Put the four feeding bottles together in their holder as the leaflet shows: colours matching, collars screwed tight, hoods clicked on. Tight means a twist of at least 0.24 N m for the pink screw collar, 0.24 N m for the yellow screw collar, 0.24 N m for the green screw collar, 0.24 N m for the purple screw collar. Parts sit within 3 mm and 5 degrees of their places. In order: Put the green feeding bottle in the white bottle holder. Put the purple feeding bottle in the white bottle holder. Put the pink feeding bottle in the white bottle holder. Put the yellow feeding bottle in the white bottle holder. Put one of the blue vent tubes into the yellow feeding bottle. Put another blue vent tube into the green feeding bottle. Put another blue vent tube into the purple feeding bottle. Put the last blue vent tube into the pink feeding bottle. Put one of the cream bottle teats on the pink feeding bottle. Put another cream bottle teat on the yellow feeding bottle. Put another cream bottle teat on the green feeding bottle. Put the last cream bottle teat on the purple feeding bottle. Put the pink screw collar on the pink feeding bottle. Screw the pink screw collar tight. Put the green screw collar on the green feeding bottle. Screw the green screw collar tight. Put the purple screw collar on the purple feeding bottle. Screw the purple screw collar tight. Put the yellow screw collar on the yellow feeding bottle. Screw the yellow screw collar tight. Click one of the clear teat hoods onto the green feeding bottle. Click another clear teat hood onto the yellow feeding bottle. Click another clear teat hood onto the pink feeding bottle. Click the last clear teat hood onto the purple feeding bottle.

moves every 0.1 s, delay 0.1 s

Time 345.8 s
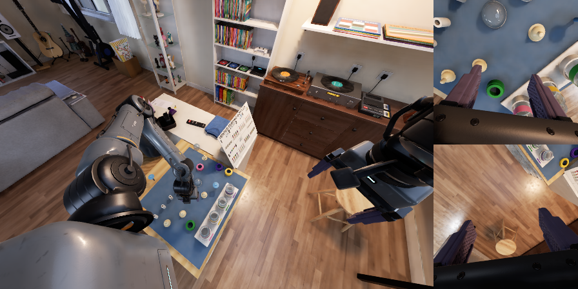C554 R569578274499600500458500591094e540498197 L465703308500600503600500504070e424585352

L453505525
L454505525
L455505525
L456507526
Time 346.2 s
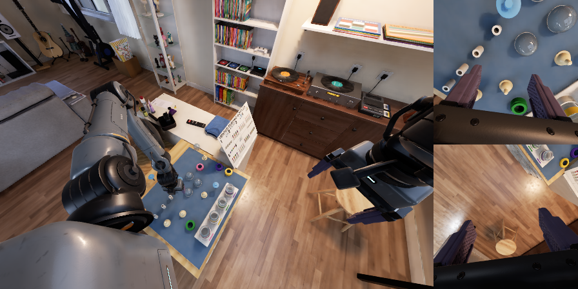C554 R569578274499600500458500591094e540498197 L447705318500600503600500504070e417574351

L456508526499500500500
L456508526
L455508526
L455509526
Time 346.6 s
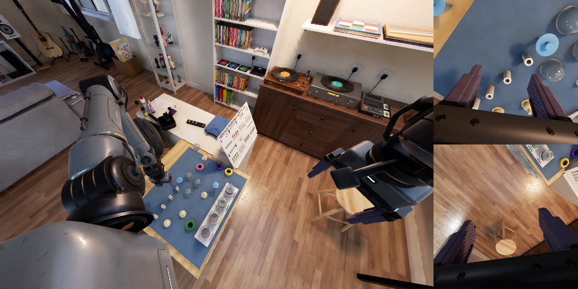C554 R569578274499600500458500591094e540498197 L427708329500600502600500504070e413567350

L456509525
L459510524
L463511521
L470509517
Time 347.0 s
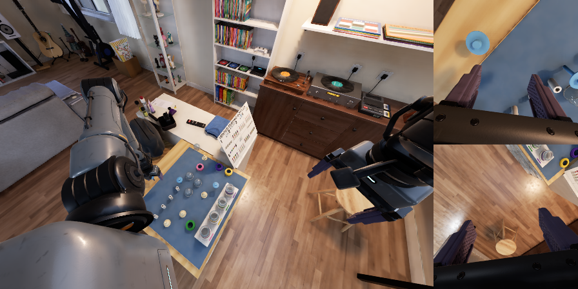C554 R569578274499600500458500591094e540498197 L408713340500600502600500504070e413568350

L477507514
L482506510
L488506507
L493506504
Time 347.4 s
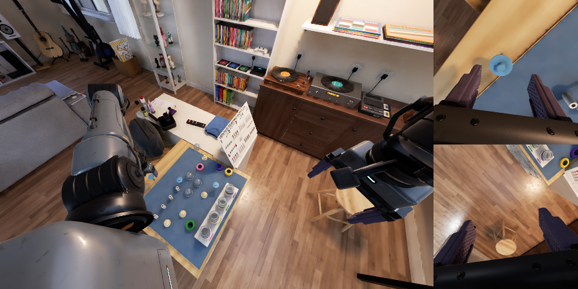C554 R569578274499600500458500591094e539498197 L398716345500600501600500504070e413573350

L496504502
hold
hold
hold
L500501500500500500466
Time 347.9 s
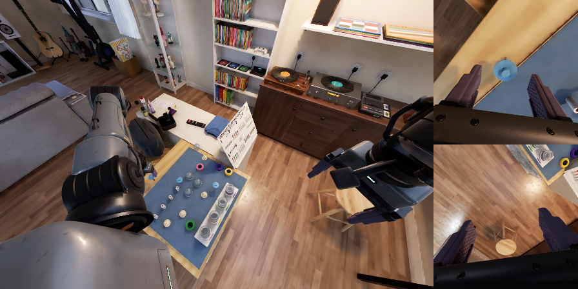C554 R569578274499600500458500591094e539498197 L396717346500600502600500504070e414575349

L500504500
L499506499
L499506500
L499505501
